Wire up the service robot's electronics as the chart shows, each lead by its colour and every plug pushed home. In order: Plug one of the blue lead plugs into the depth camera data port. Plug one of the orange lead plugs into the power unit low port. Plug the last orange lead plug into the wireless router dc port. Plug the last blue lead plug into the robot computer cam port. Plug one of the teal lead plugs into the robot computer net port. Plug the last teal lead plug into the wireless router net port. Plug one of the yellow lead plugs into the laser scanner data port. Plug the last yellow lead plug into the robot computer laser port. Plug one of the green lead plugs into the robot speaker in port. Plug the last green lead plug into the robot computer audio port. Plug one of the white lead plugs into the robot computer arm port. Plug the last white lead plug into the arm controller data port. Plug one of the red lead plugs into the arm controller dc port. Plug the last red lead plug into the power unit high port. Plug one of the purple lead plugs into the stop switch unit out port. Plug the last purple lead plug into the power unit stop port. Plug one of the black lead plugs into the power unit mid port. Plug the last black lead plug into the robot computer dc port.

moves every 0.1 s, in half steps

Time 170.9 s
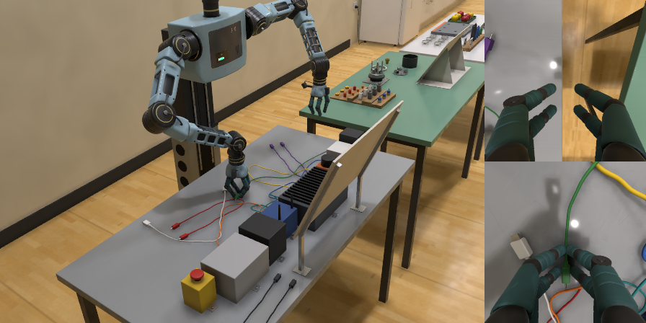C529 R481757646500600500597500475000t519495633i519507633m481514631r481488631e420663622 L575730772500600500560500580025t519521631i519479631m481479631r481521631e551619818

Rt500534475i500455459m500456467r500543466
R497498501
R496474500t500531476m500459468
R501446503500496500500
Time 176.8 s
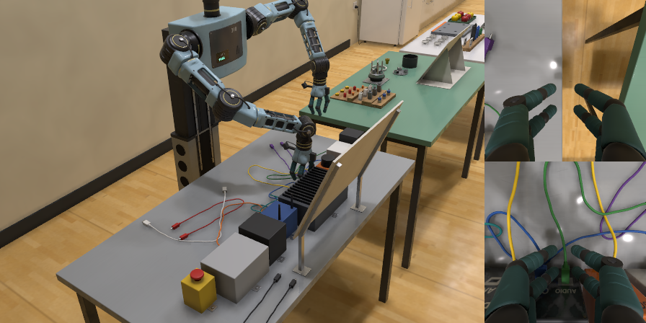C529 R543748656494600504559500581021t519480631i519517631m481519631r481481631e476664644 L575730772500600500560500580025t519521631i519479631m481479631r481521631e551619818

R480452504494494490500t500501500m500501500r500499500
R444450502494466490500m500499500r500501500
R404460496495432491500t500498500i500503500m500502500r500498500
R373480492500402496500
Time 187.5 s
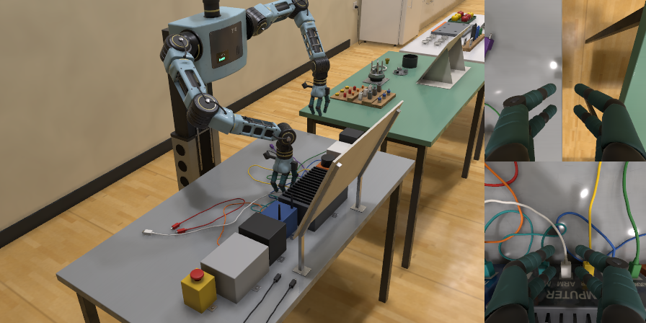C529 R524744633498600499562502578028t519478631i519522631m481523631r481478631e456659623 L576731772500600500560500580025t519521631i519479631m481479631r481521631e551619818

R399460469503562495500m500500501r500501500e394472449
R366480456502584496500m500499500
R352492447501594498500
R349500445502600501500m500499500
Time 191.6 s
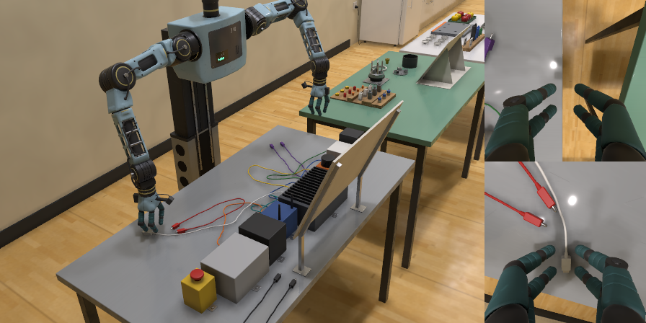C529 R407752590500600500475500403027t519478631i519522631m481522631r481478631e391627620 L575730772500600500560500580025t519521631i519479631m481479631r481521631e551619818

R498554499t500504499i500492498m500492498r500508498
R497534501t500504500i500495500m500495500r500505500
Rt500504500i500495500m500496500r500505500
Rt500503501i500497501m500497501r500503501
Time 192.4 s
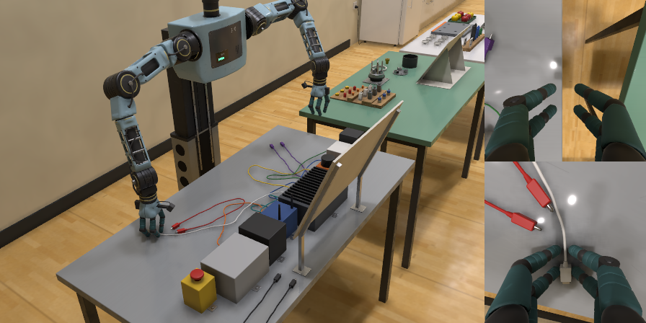C529 R407757590500600500474500403008t519487631i519512631m481517631r481485631e394633619 L575730772500600500560500580025t519521631i519479631m481479631r481521631e551619818

Rt500504500i500496500r500499500
Rt500505500i500496500
Ri500496500
Rt500504500i500496500
Rt500505500i500495500
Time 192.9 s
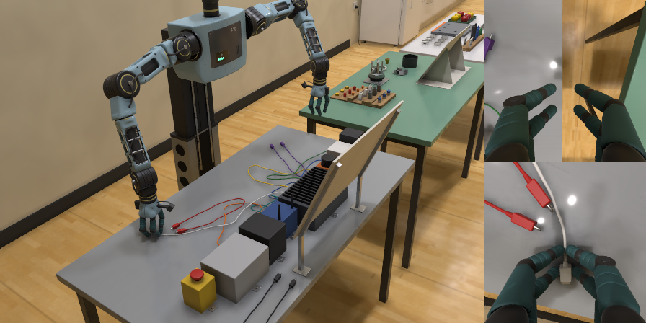C529 R407757590500600500474500403000t519492631i519508631m481517631r481484631e394633619 L575730772500600500560500580025t519521631i519479631m481479631r481521631e551619818

Rt500505500
Rt500506500i500494500
Rt500507499i500493499
Rt500508496i500488495m500490497r500510497
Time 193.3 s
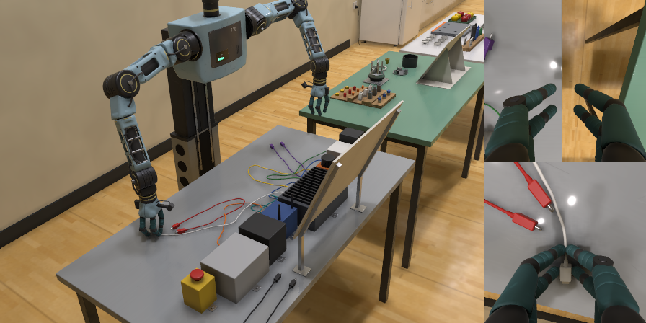C529 R407757590500600500474500403000t519493633i519508633m481517631r481484631e393633619 L575730772500600500560500580025t519521631i519479631m481479631r481521631e551619818

Rt500521488i500470482m500472487r500528486
Rt500530479i500458466m500459473r500541472
R499500502t500533476i500455460m500457468r500543467
R499474502i500456461r500542468
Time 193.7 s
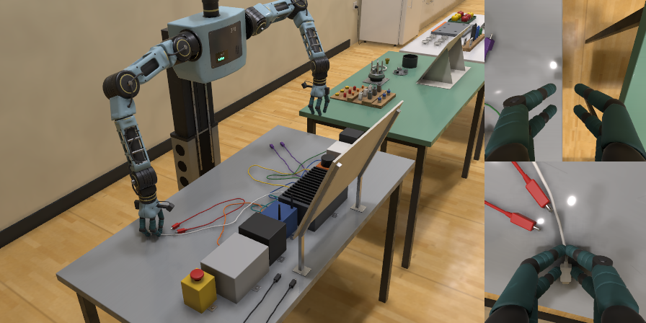C529 R407757590500600500474500403000t519496631i519506631m481515631r481487631e393633619 L575730772500600500560500580025t519521631i519479631m481479631r481521631e551619818

R501442503502496501500t500531477i500458462
R513404506500482500500
R528382516500464500500e464408525
R551372527500432500500e461408535
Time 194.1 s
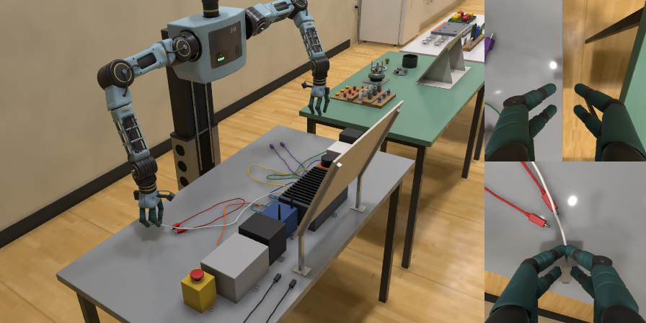C529 R409744590500600500482500402000t519496631i519505631m481515631r481487631e390622621 L575730772500600500560500580025t519521631i519479631m481479631r481521631e551619818

R575374538500404500500
R596382546502382501500
R609394550502372501500
R624414555502370501500
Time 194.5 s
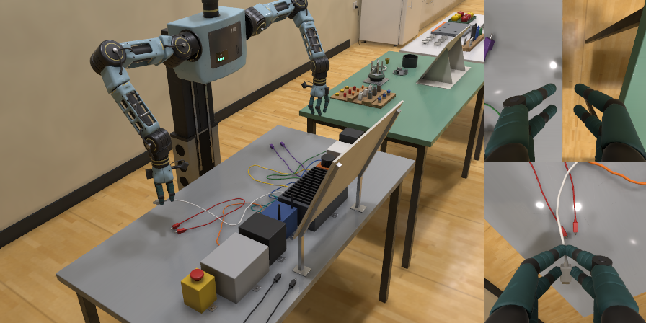C529 R423725597500600500541500409000t519497631i519505631m481515631r481487631e385610626 L575730772500600500560500580025t519521631i519479631m481479631r481521631e551619818

R637434561503374499500t499530478
R646454566503378499500
R649470563501382498500
R645492545501380498500
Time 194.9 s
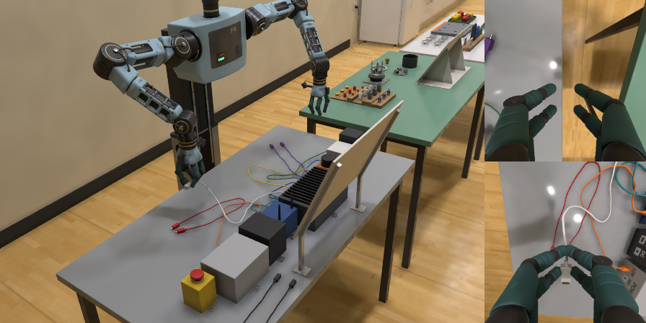C529 R447716607499600500590501457000t518497631i519506631m481514631r481487631e388615623 L575730772500600500560500580025t519521631i519479631m481479631r481521631e551619818

R633518519501378498500
R608554479503376499500
R584584441503376499500
R561604414503382499500
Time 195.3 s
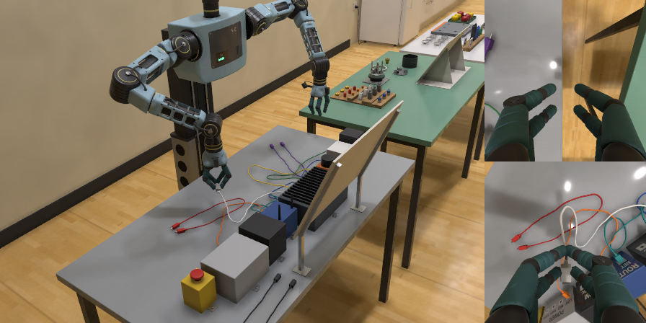C529 R466723606499600502596501526000t518497631i519506631m481515631r481487631e399633616 L575730772500600500560500580025t519521631i519479631m481479631r481521631e551619818

R546612404501392498500e584590487
R542608409498410499500
R542596418498430499500
R544580432496456500500
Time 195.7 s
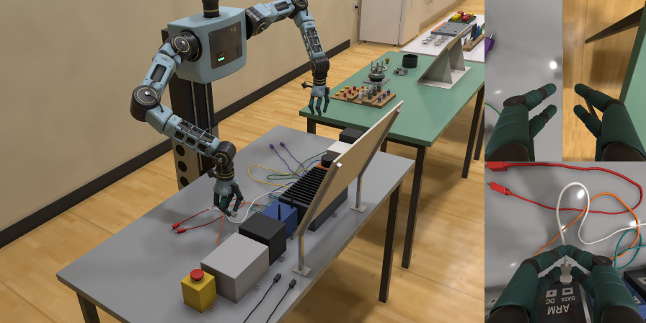C529 R474741591498600503568499573000t518497631i519506631m481515631r481487631e414648615 L575730772500600500560500580025t519521631i519479631m481479631r481521631e551619818

R541562447496476500500
R529540467
hold
hold
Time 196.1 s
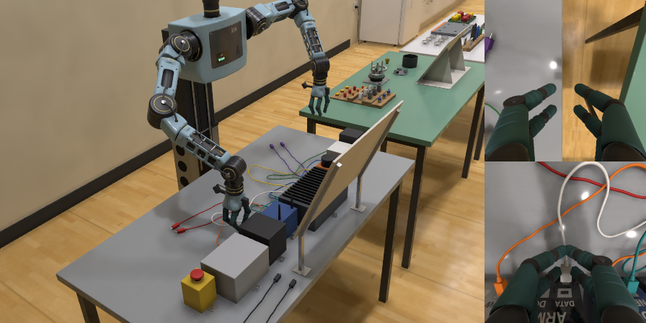C529 R480749584498600502560500580000t518497631i519506631m481515631r481487631e424655616 L575730772500600500560500580025t519521631i519479631m481479631r481521631e551619818

R496500498498500499500
hold
R498500499
hold
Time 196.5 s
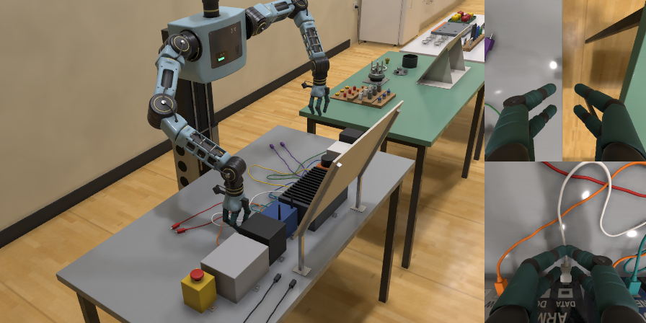C529 R480749584498600501560500580000t518497631i519506631m481515631r481487631e424655616 L575730772500600500560500580025t519521631i519479631m481479631r481521631e551619818

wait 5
R498498499
hold
hold
hold
hold
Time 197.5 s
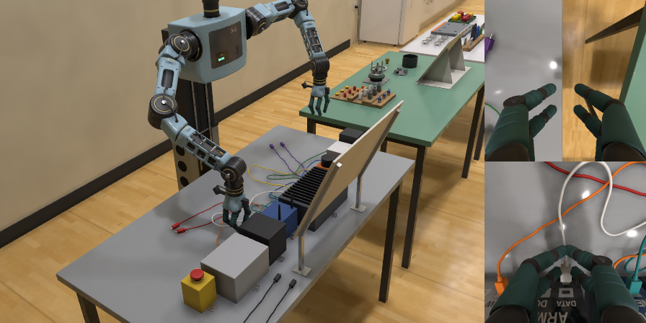C529 R480749583498600501560500580000t518497631i519506631m481515631r481487631e424655616 L575730772500600500560500580025t519521631i519479631m481479631r481521631e551619818

hold
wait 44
R504496495499500502500
R511496490498498504500
R517496488
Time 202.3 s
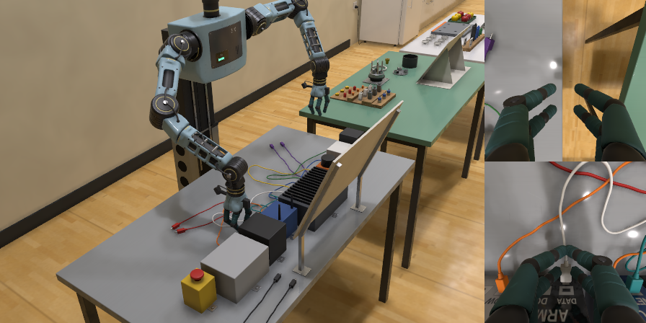C529 R481749582497600501560501580000t518497631i519506631m481515631r481487631e426655616 L575730772500600500560500580025t519521631i519479631m481479631r481521631e551619818

R517498488
R514498489499500502500
R513498491
R511498492
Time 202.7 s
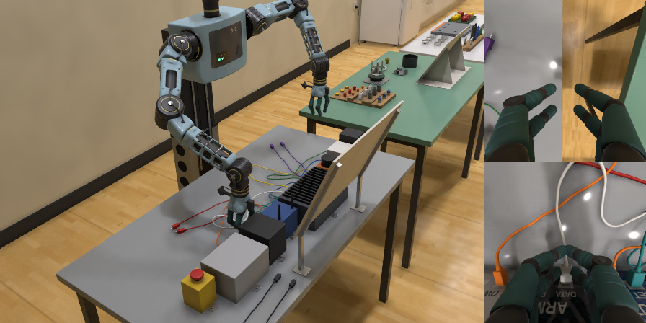C529 R484749580496600501559502580000t518497631i519506631m481515631r481487631e430656616 L575730772500600500560500580025t519521631i519479631m481479631r481521631e551619818

R508498493
hold
hold
hold
hold
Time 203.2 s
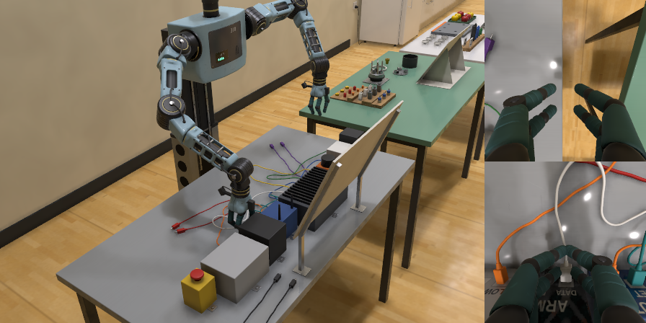C529 R484748580495600501559502580000t518497631i519506631m481515631r481487630e431656616 L575730772500600500560500580025t519521631i519479631m481479631r481521631e551619818

hold
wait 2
R504500495
R507500495
R513498491
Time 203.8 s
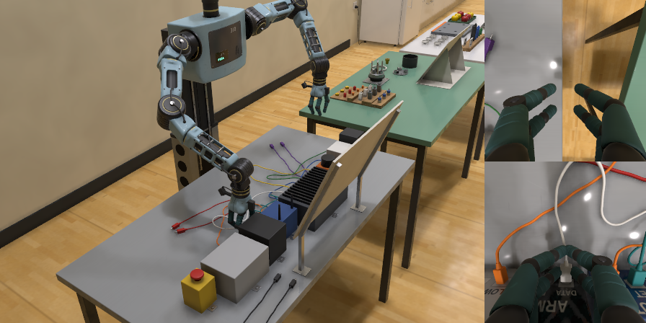C529 R484749580495600501559502580000t518497631i519506631m481515631r481488630e432657616 L575730772500600500560500580025t519521631i519479631m481479631r481521631e551619818

R517498488
R517498488
hold
R501500498
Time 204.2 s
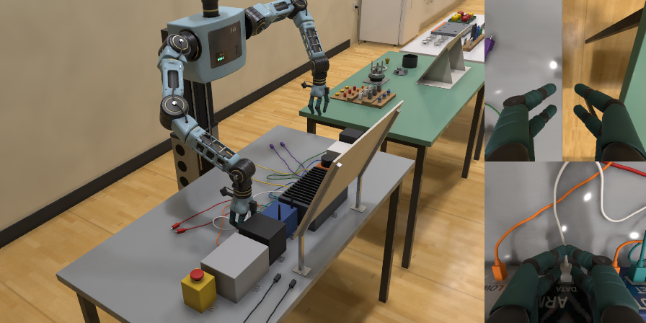C529 R486748579495600501559502580000t518497631i519506631m481515631r481488630e434657617 L575730772500600500560500580025t519521631i519479631m481479631r481521631e551619818

R493500505
R493500505
hold
hold
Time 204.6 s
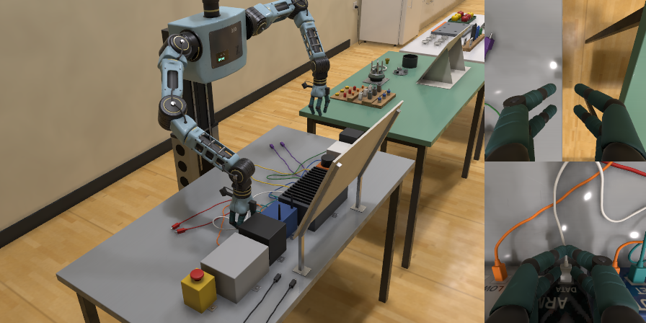C529 R486749579496600501559502580000t518497631i519506631m481514631r481487631e432656616 L575730772500600500560500580025t519521631i519479631m481479631r481521631e551619818

hold
Rt500529479i500458463m500458469
R496498503t500519487i500468476m500467479r500532479
R497498501t500499497i500493493m500488494r500511494
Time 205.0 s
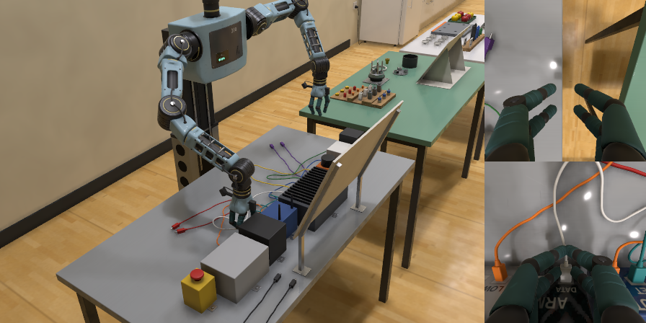C529 R486749579496600501560502580000t518496630i519505631m481515631r481487631e432656616 L575730772500600500560500580025t519521631i519479631m481479631r481521631e551619818

Rt500484500i500513499m500505500r500493500
R497498501t500483501i500518500m500507500r500491500
R497492501i500516502m500507501r500490501
R494468508500504496500t500494501r500494501
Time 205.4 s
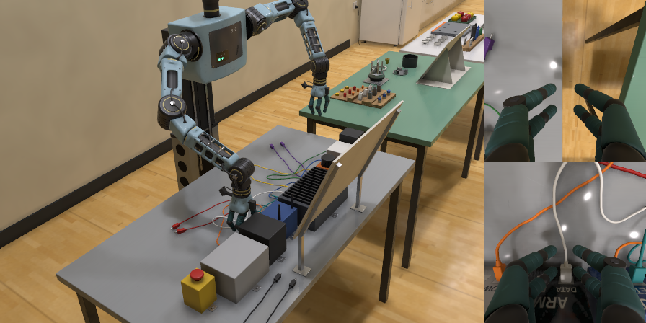C529 R485748579496600501560502580024t518479631i519520631m481521631r481479631e431656616 L575730772500600500560500580025t519521631i519479631m481479631r481521631e551619818

R489448519499514493500m500502500r500498500
R480448555497548492500i500501500
R476462591498586495500t500501500i500499500m500499500
R474480618499614497500t500505498i500493498m500492498r500507498
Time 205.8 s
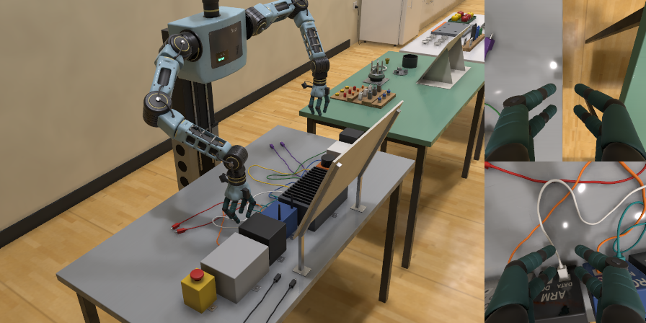C529 R483740589500600499581501559026t518479631i519521631m481522631r481478631e421652615 L575730772500600500560500580025t519521631i519479631m481479631r481521631e551619818

R473492631501626498500t500502500i500498500m500498500r500503500e442482505
R473498635503630499500t500506498i500491497m500491497r500509498
R474502636503632499500t500499501i500501501m500501501r500499501
R474504636503634499500i500502501m500502501
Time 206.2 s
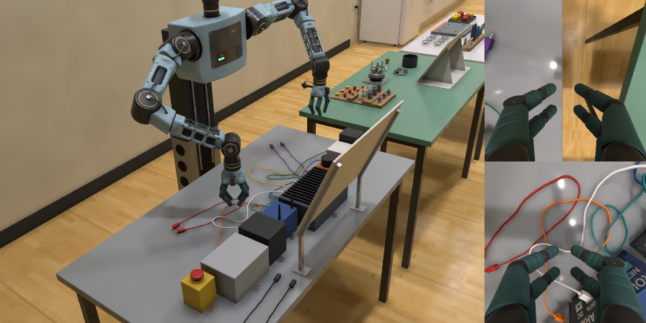C529 R479740610500600499599500489017t518483630i519516630m481516630r481483630e412650616 L575730772500600500560500580025t519521631i519479631m481479631r481521631e551619818

R474504636503634499500
R474502636503632499500
R475502630503626499500
R478502611501610498500
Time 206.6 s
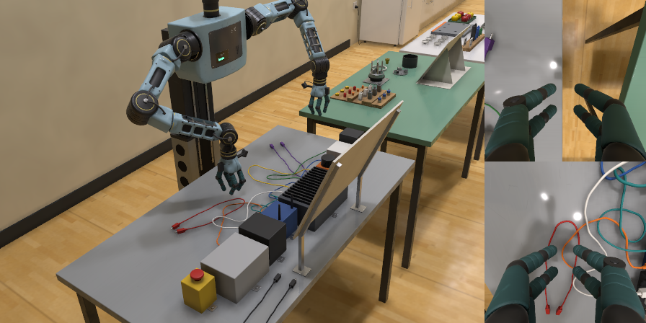C529 R475741632500600500566500425022t518481631i519519631m481519631r481481631e407652619 L575730772500600500560500580025t519521631i519479631m481479631r481521631e551619818

R482502589501588498500
R489500555501556498500
hold
R497500510502510501500
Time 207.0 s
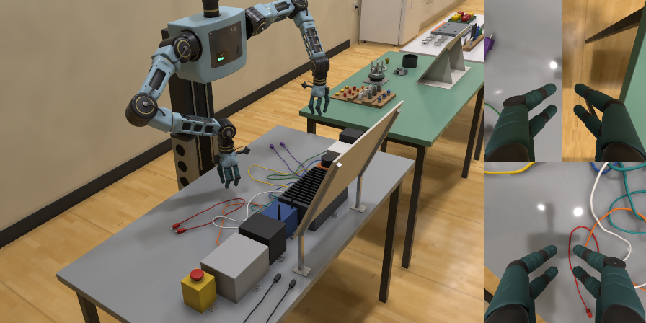C529 R473741641500600500540500408022t518481631i519519631m481519631r481481631e406655621 L575730772500600500560500580025t519521631i519479631m481479631r481521631e551619818

hold
R497500501
hold
B500497500
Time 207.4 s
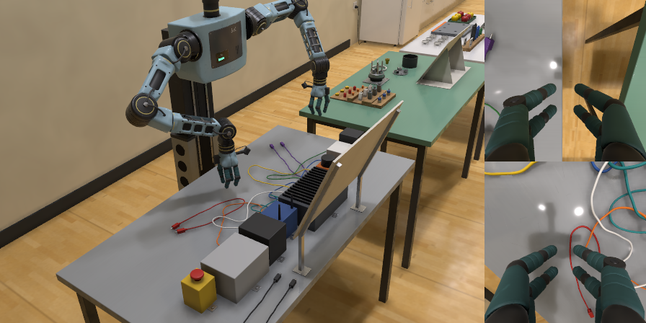C529 R473741641500600500539500408022t518481631i519519631m481519631r481481631e406655621 L575730772500600500560500580025t519521631i519479631m481479631r481521631e551619818

B500488500
B500476500
B500464500
B500454500
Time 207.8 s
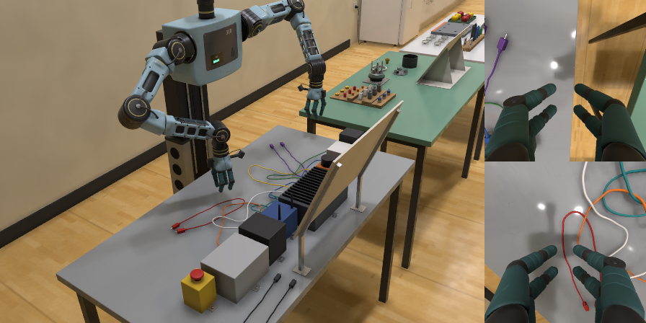C529 R466741632500600500539500408022t518481631i519519631m481519631r481481631e400655613 L568731763500600500560500580025t519521631i519479631m481479631r481521631e546619811

B500446500
B500441500
B500440500
B500441500
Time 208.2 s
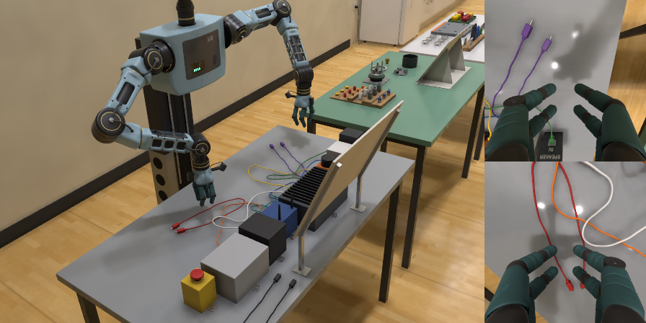C529 R450741611500600500539500408022t518481631i519519631m481519631r481481631e385655593 L552730741500600500560500580025t519521631i519479631m481479631r481521631e530619791

B500445500
B500451500
B500460500
B500471500
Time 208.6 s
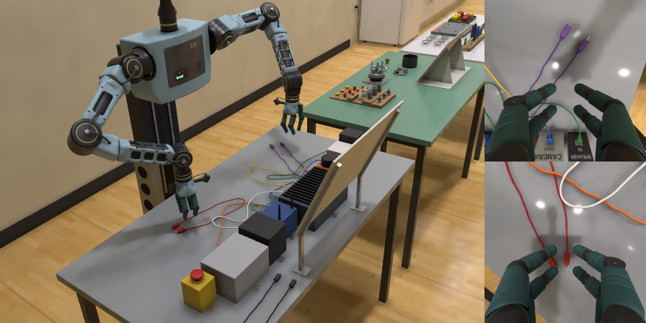C529 R437741594500600501539501408022t518481631i519519631m481519631r481481631e372655576 L540730725500600500560500580025t519521631i519479631m481479631r481521631e517619773

B500483500
hold
hold
hold
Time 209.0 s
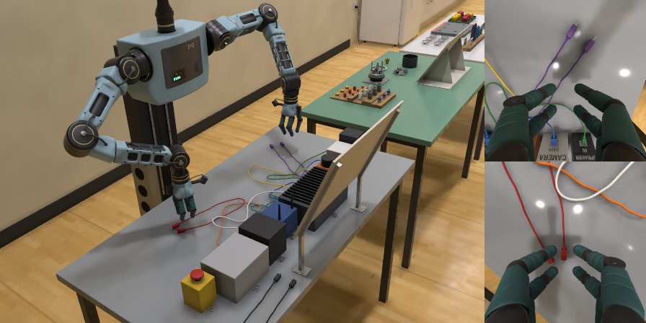C529 R437741593500600500539500408022t518481631i519519631m481519631r481481631e370655572 L539731724500600500560500580025t519521631i519479631m481479631r481521631e515619770

hold
hold
hold
hold
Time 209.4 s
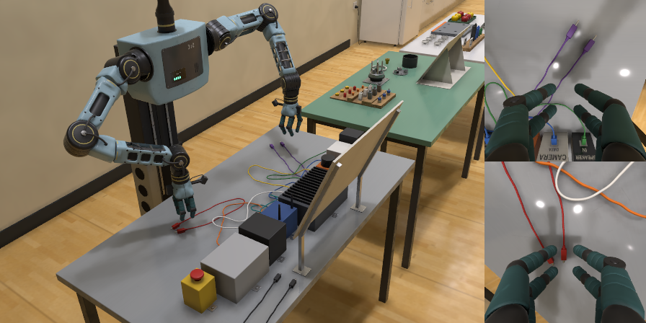C529 R436741593500600500539500408022t518481631i519519631m481519631r481481631e369655572 L538730723500600500560500580025t519521631i519479631m481479631r481521631e515619770

hold
hold
hold
hold
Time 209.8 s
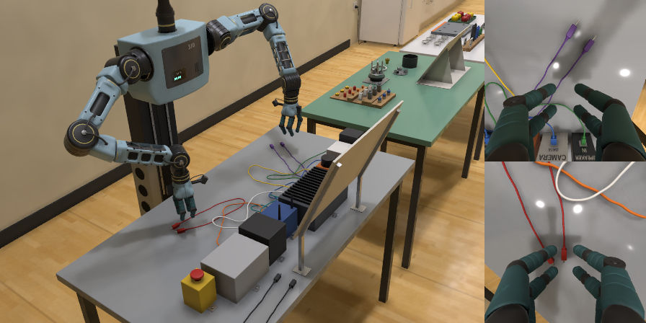C529 R436741593500600500539500408022t518481631i519519631m481519631r481481631e369655572 L539730724500600500560500580025t519521631i519479631m481479631r481521631e515619770

hold
hold
hold
R496518503
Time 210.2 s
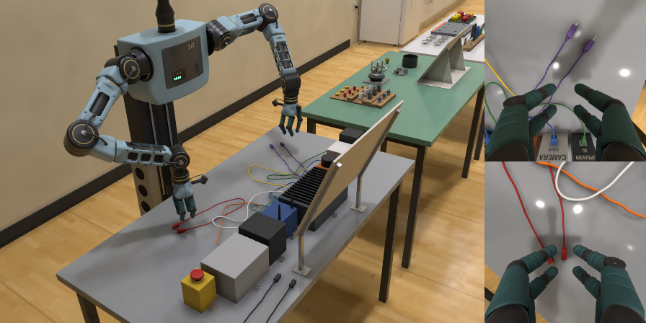C529 R436741593500600500539500408022t518481631i519519631m481519631r481481631e369655572 L539730724500600500560500580025t519521631i519479631m481479631r481521631e515619770

R496540503500502500500
R496558505
R495566502498504499500
R496564503
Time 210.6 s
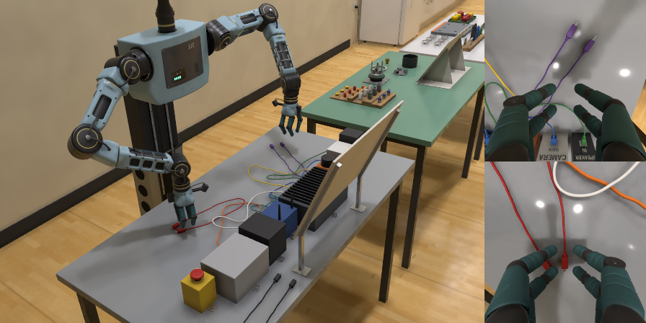C529 R436750593500600500538500407022t518481631i519519631m481519631r481481631e371659574 L539730724500600500560500580025t519521631i519479631m481479631r481521631e515619770

R496556503t500501500i500499500m500499500r500501500
R496540503t500505498i500493498m500493498r500506498
R497526501t500505500i500495500m500495500r500504500
Rt500504500i500495500m500495500r500504500
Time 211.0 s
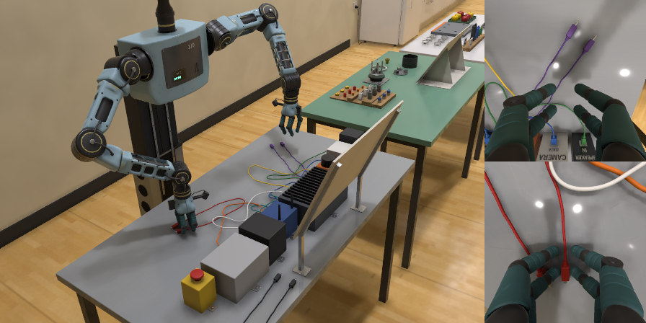C529 R436757594500600500537500407013t518485631i519515630m481515630r481484630e372663577 L539730724500600500560500580025t519521631i519479631m481479631r481521631e515619770

Rt500503501i500497501m500497501r500503501
Rt500504500i500496500m500496500r500503500
Rt500504500i500495500m500495500r500504500
Rt500505500i500495500m500499500r500499500
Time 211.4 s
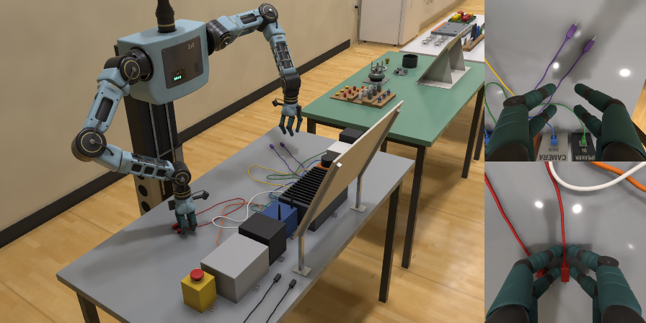C529 R436757593500600500537500407005t518489631i519510631m481513631r481486631e372663577 L539730724500600500560500580025t519521631i519479631m481479631r481521631e515619770

Rt500504500i500496500
Rt500505500i500495500m500501500
Rt500505500i500495500
Rt500505500i500495500
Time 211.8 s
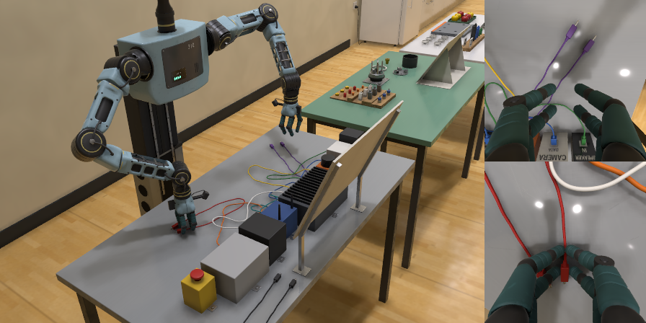C529 R436757594500600500537500407000t518492632i519508632m481514631r481485631e372663577 L539730724500600500560500580025t519521631i519479631m481479631r481521631e515619770

Rt500506500i500494500
Rt500507499i500493499
R498506499t500509496i500488494m500490496r500509497
Rt500521487i500470481m500472485r500527486
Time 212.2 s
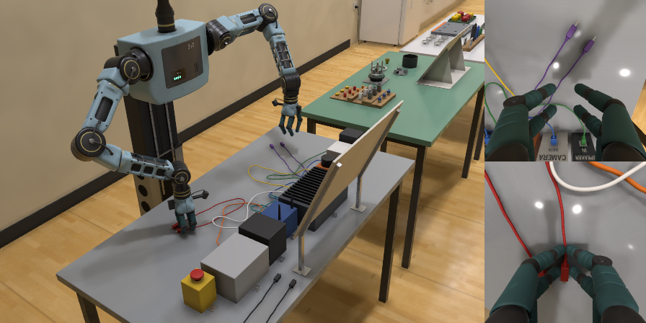C529 R436757594501600500537500407000t518494633i519508633m481512631r481487630e372663577 L539730724500600500560500580025t519521631i519479631m481479631r481521631e515619770

Rt500530478i500458465m500460471r500540472
Rt500532476i500455460m500458467r500542468
R496500503i500456461
R496474503t500530478i500457462r500540469
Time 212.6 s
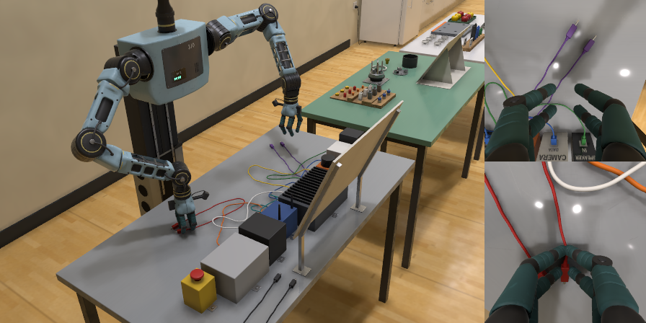C529 R436757594500600500537500407000t518496631i519505631m481511630r481488630e372663577 L539730724500600500560500580025t519521631i519479631m481479631r481521631e515619770

R500444500502494501500
R514416494500472500500
R528410487500442500500
R544432481500410500500
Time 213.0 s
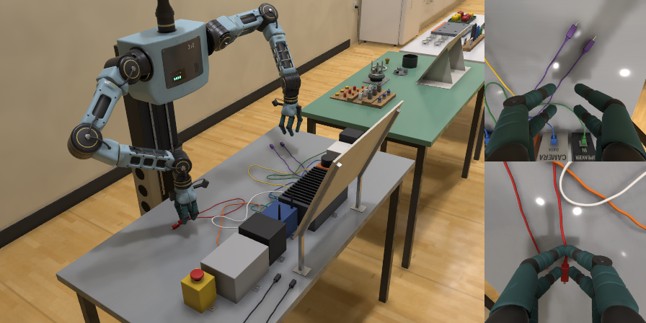C529 R439744592501600500554499416000t518496631i519505631m481511630r481488630e371658574 L539730724500600500560500580025t519521631i519479631m481479631r481521631e515619770

R556462476502388501500
R561484474502374501500
R567494472503368499500e561504485
R567498472503366499500
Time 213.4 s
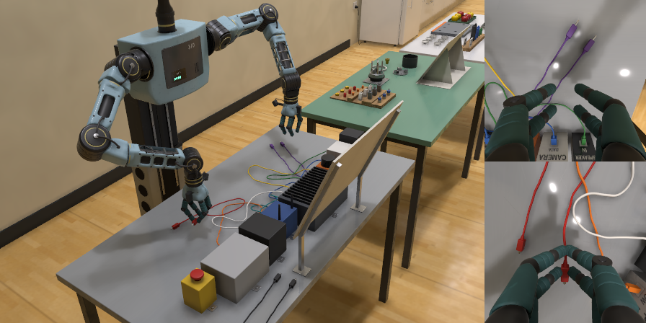C529 R448742589500600501593500463000t518496630i519505631m481510630r481488630e379658571 L539730724500600500560500580025t519521631i519479631m481479631r481521631e515619770

R568498470501366498500
R568500470501366498500
R568502470500368500500
R575512465500376500500
